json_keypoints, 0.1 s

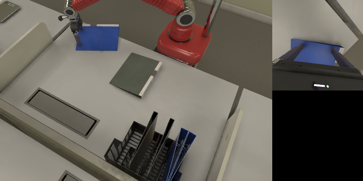R 335 -657 31, -10 -6 -99, -86 -50 12, 128. Camera 1155 269 1171, -45 -25 -86, -48 88 0
{"arm": {"points": [347.4, -649.7, 149.7, 398.4, -620.3, 21.6, 271.3, -694.0, 39.6]}}

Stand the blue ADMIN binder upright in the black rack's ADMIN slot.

{"arm": {"points": [346.8, -648.6, 172.3, 398.4, -616.2, 45.2, 274.8, -696.1, 60.8]}}
